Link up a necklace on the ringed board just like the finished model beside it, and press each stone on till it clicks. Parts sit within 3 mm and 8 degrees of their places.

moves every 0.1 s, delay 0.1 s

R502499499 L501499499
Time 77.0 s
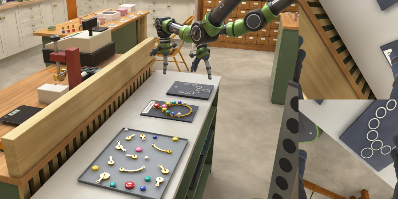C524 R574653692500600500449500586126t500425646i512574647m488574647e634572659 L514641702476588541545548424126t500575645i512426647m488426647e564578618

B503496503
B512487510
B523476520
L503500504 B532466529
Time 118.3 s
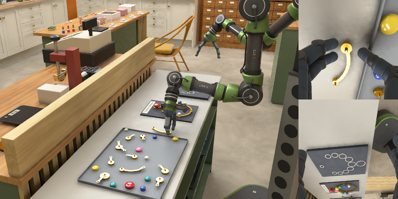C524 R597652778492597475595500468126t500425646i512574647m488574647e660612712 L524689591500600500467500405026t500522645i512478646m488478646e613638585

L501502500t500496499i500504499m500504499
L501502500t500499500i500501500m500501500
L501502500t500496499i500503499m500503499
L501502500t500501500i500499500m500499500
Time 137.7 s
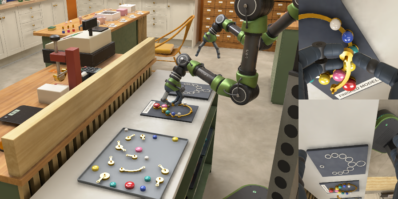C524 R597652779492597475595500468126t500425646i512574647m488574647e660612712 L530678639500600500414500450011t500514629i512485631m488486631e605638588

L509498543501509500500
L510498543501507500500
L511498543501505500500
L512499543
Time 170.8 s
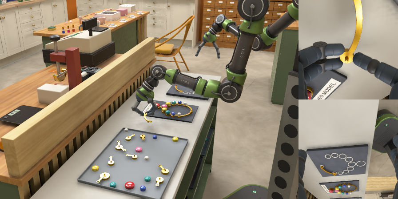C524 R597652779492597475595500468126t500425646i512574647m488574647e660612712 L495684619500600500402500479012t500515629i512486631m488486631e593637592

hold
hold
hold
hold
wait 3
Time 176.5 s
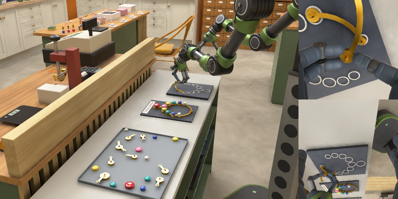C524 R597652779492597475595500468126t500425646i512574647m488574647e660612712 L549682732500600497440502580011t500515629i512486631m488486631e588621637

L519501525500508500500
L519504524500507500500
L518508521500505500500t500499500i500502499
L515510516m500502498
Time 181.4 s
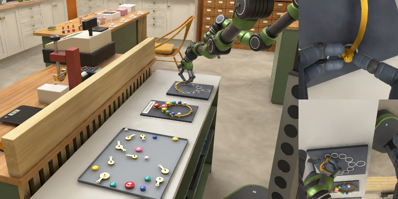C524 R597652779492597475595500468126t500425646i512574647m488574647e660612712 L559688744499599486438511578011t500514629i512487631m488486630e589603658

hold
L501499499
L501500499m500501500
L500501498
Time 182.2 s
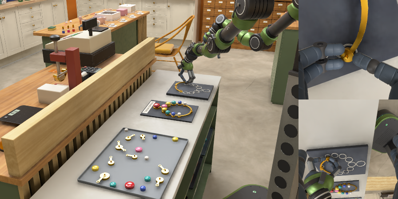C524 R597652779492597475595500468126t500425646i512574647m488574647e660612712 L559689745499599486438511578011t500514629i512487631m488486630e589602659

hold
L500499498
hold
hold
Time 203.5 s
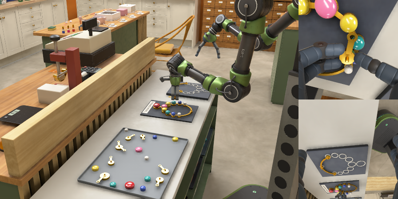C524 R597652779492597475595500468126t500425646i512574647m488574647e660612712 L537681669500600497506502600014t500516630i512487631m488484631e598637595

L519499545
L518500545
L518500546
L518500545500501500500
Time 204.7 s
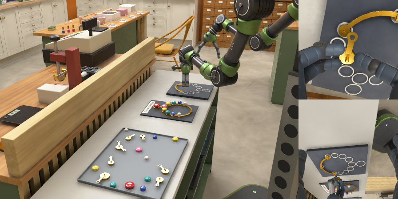C524 R597652779492597475595500468126t500425646i512574647m488574647e660612712 L556681718500600497508503600014t500516630i512487631m488484631e590629624

L519497545500501500500
L519498544
L519500541
L516505535
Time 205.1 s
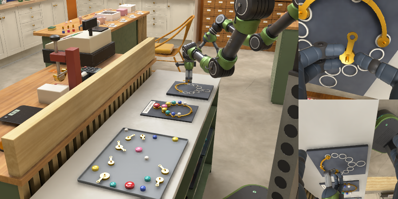C524 R597652779492597475595500468126t500425646i512574647m488574647e660612712 L562681734500600496509504600014t500516630i512487631m488484631e589621638

L513509527
L508513517
L504514508
L501510503
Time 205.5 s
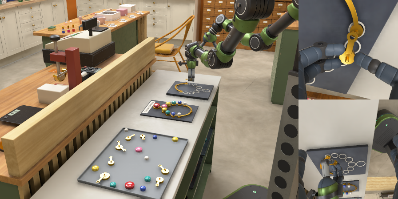C524 R597652779492597475595500468126t500425646i512574647m488574647e660612712 L567685743500600496509504600014t500516630i512487631m488484631e589616645

L500506500
hold
hold
hold
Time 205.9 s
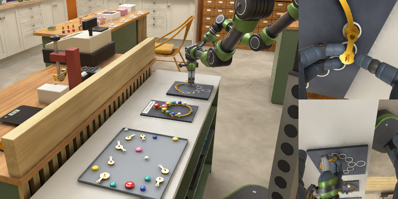C524 R597652779492597475595500468126t500425646i512574647m488574647e660612712 L567687744500600497509503600014t500516630i512487631m488484631e589615646

L500499499
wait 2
L500500498
L500501498
L500503498
L500503498
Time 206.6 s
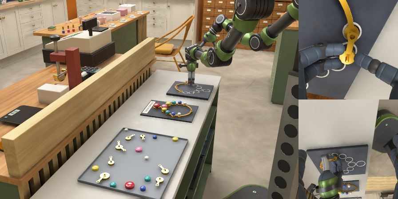C524 R597652779492597475595500468126t500425646i512574647m488574647e660612712 L567688744500600497509503600014t500516630i512487631m488484631e589615646

L500502499
L500502499
L500502499
L500502498
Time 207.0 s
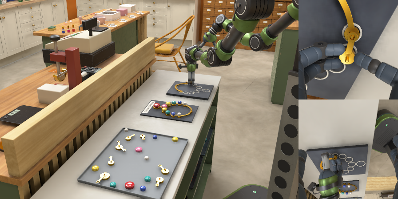C524 R597652779492597475595500468126t500425646i512574647m488574647e660612712 L567689744500600497509503600014t500516630i512487631m488484631e589615646

L500501498
hold
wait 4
L499499498
hold
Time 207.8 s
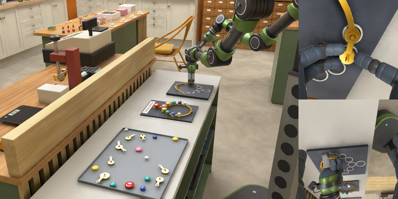C524 R597652779492597475595500468126t500425646i512574647m488574647e660612712 L566690744500600497509503600014t500516630i512487631m488484631e589615646

hold
L500499498
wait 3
L501499499
hold
L500499500
L500500499
L500500499
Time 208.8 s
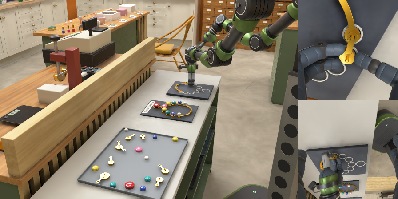C524 R597652779492597475595500468126t500425646i512574647m488574647e660612712 L567690744500600497509503600014t500516630i512487631m488484631e588615647

hold
L500500499
hold
hold
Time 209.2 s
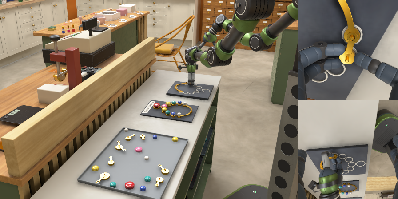C524 R597652779492597475595500468126t500425646i512574647m488574647e660612712 L567690744500600497509503600014t500516630i512487631m488484631e588614647

hold
hold
Lt500499500i500501500m500503499
Lt500501500i500501500m500501500
Lt500502500i500498500m500498500
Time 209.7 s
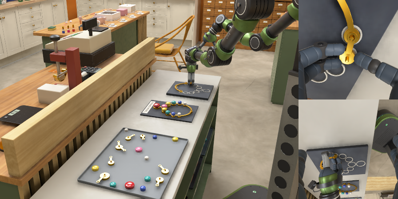C524 R597652779492597475595500468126t500425646i512574647m488574647e660612712 L567690744500600497509503600014t500517630i512487631m488484631e588614647

Lt500503500i500497500m500497500
hold
Lt500501500i500497500
Lt500504500i500493500m500496500
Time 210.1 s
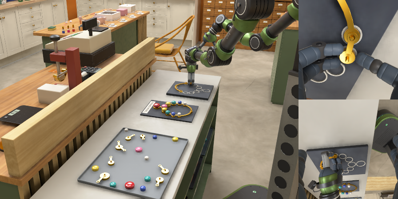C524 R597652779492597475595500468126t500425646i512574647m488574647e660612712 L567690744500600497509503600020t500520630i512484631m488481631e588614647

hold
hold
hold
hold
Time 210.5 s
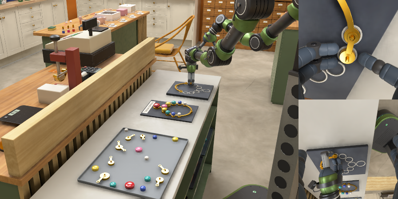C524 R597652779492597475595500468126t500425646i512574647m488574647e660612712 L567690744500600497509503600028t500523630i512478631m488478631e588614647

hold
L500498498
L500495498
L500489498501500500500
L500482498
L498473494502502500500
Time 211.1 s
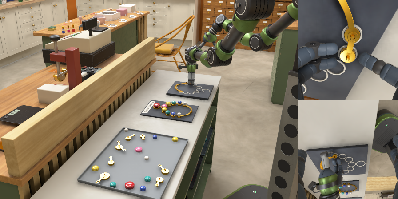C524 R597652779492597475595500468126t500425646i512574647m488574647e660612712 L566688744500600497509503600028t500523630i512478631m488478631e589616645

L494469488503504500500
L485474474503509500500
L476482460502515500500
L470492449500519500500
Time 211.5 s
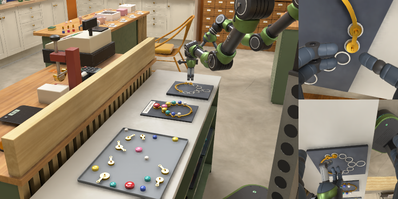C524 R597652779492597475595500468126t500425646i512574647m488574647e660612712 L564679739500600500515500599028t500523630i512478631m488478631e588621637

L467496444500521500500t500501499i500499499
L467499442500521500500
L467499441500521500500m500499500
L467499442501521501500i500499500
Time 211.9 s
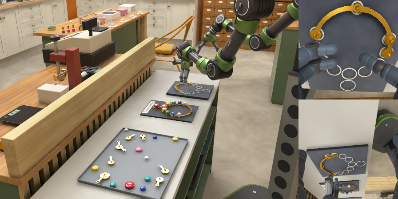C524 R597652779492597475595500468126t500425646i512574647m488574647e660612712 L552678720500600501539499592029t500524629i512477630m488478631e585628625

L467499443502522502500t500501500m500498499
L467499442504522504500
L467500442506521507500t500501500i500499500
L468500441509521511500m500499500
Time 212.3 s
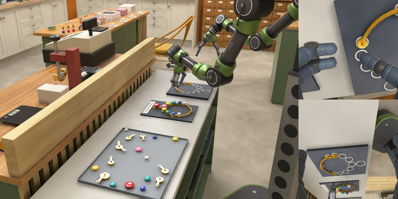C524 R597652779492597475595500468126t500425646i512574647m488574647e660612712 L541677701497600506561497579031t500525629i512477630m488476630e585632613

L468500442511521514500
L468500441512521518500
L468501442511520520500
L469502441507519522500
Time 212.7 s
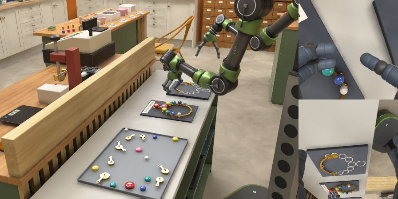C524 R597652778492597475595500468126t500425646i512574647m488574647e660612712 L528678678481595524581502559032t500525629i512476630m488476630e590636600

L469501441503518523500
L469500441499518523500
L468499442496517522500
L469499442492516521500
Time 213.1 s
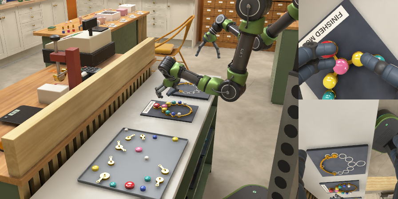C524 R597652778492597475595500468126t500425646i512574647m488574647e660612712 L518678661464588532588520542032t500525629i512476630m488476630e597637592

L470500442488515519500
L470500442485515517500
L469500443483514515500
L468500444481514513500
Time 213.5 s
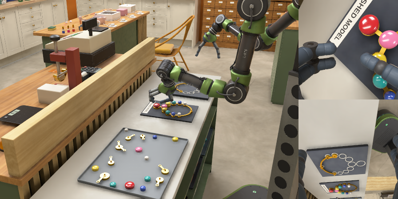C524 R597652778492597475595500468126t500425646i512574647m488574647e660612712 L507678641451582529587544521032t500525629i512476630m488476630e598638590

L467500444479514512500
L468500444478515510500
L469501444477516509500
L473501445476518507500
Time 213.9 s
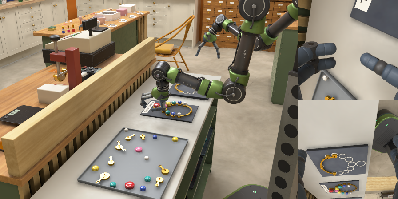C524 R597652779492597475595500468126t500425646i512574647m488574647e660612712 L496678621445581520582557494032t500525629i512476630m488476630e595637590

L475500447475519506500
L478500449475519504500
L479500450475519503500
L479499451476520501500
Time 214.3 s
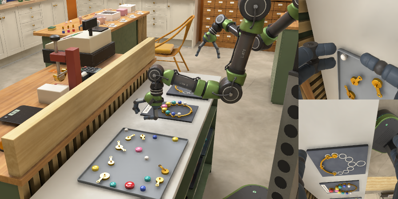C524 R597652778492597475595500468126t500425646i512574647m488574647e660612712 L487679600443582509571554456032t500525629i512476630m488476630e590637589

L479499451477521497500
L478499451479522486500
L478501453482522475500
L480508460487519468500
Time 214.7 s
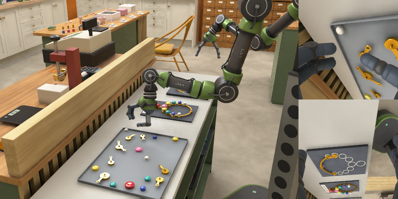C524 R597652778492597475595500468126t500425646i512574647m488574647e660612712 L480679583456590502561531427032t500525629i512476630m488476630e579634589

L484516470492515466500
L490521483497509472500
L496519493499504478500
L500513498500501485500
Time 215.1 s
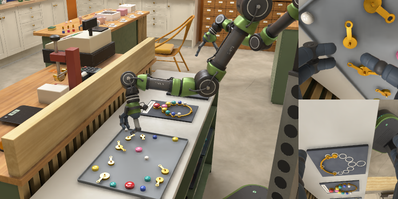C524 R597652778492597475595500468126t500425646i512574647m488574647e660612712 L476685576488599500557507418032t500525629i512476630m488476630e558625588

L501506500500500490500
hold
L501500500500500498500
L501499500
